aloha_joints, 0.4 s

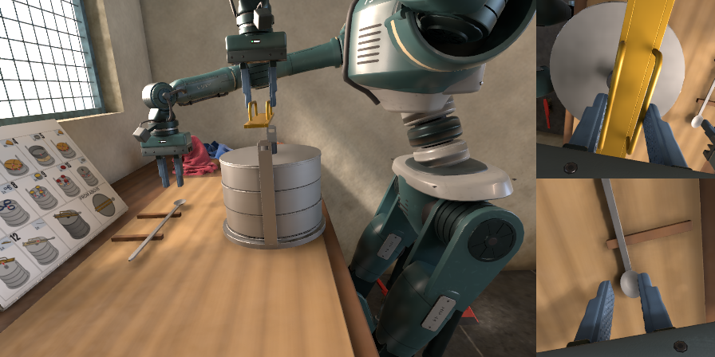R joints 81 4 -93 48 -94 81 -45, 580 -39 96, 0 0 -100, 100 -1 0, 26. L joints 115 29 -98 119 111 -83 -3, 339 63 282, 0 0 -100, 100 -1 0, 37. Torso joints 428. Base. Camera 292 696 306, 6 -96 -28, -100 -5 -6
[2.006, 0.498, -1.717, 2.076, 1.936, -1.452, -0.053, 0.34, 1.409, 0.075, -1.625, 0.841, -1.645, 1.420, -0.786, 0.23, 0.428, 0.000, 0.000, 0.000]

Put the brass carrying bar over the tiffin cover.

[1.993, 0.494, -1.720, 2.105, 1.924, -1.435, -0.023, 0.00, 1.389, 0.050, -1.634, 0.815, -1.659, 1.394, -0.792, 0.23, 0.428, 0.000, 0.000, 0.000]
